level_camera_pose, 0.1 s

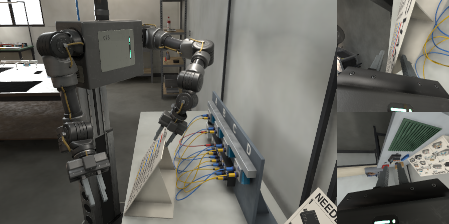R -193 472 551, 40 64 -66, 86 0 52, 24. L -29 500 943, -50 87 4, 86 50 -7, 45. Base. Camera 731, 0 37 93, 100 0 0
R452618388540564434586500552024 L493625486450587504586550493045 B500500500

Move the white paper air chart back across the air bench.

L493623486450587504586550493045
